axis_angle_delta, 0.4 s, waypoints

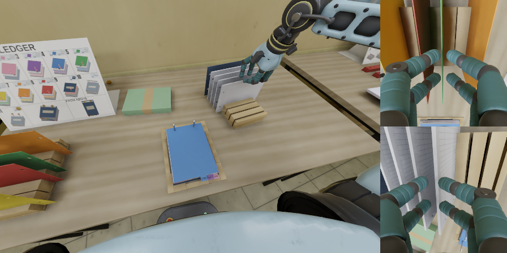R 508 -309 167, 32 5 -95, -94 -15 -32, 12, tips 18 -27 132, 19 1 127, -19 1 127, -19 -27 131. L 331 482 180, 0 0 -100, 100 4 0, 6, tips 18 11 131, 19 -11 131, -19 -12 131, -19 12 131. Base. Camera 125 -12 446, 59 -11 -80, -18 -98 0

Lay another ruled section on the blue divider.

right position: 0.1 0.1 -2.8; gripper: 1.3; thumb: 0.0 0.0 0.0; middle: 0.0 0.0 0.0; ring: 0.0 0.1 0.0
left position: 0.0 0.0 0.0; rotation: 0.24 0.25 0.94 0.5; gripper: 0.6; index: 0.0 0.0 0.0; middle: 0.0 0.0 0.1; ring: 0.0 0.0 0.1
base: 0.0 0.0 -0.1
